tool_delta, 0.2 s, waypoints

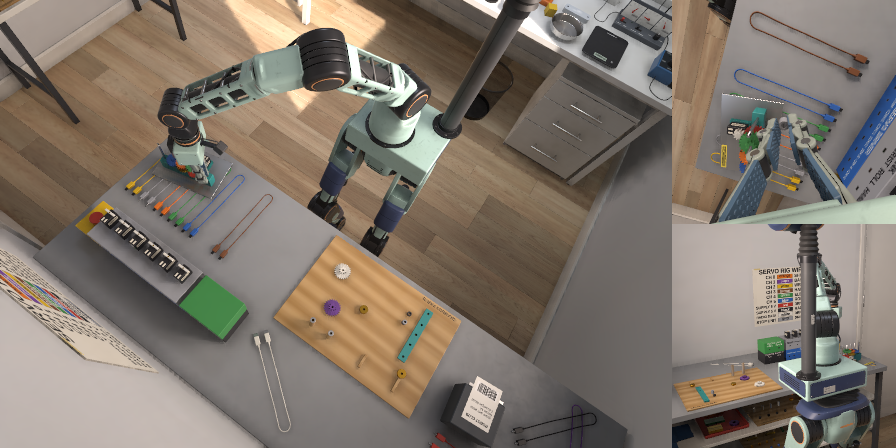R -264 1011 574, 1 100 0, 4 0 -100, 13. Base. Camera 1173, 10 91 40, 99 -11 0

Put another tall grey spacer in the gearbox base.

R456458497499499499495 B500500500
